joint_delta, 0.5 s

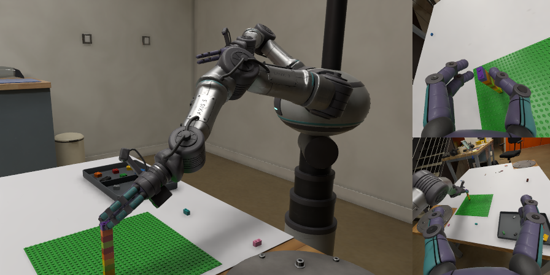R joints 137 38 71 130 28 21 19, 298 53 338, 47 87 -16, 86 -49 -12, 83, tips 0 -50 96, 8 49 97, -8 49 97. L joints 108 19 -50 75 -24 24 121, 402 569 109, 59 66 -47, 45 -75 -49, 20, tips 0 15 96, 8 -20 97, -8 -13 97. Torso joints 214. Camera 204 1034 352, 11 -97 -23, -99 -12 1

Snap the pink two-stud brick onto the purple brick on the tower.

L576465492595485491498499t500501499i500503500m500499500
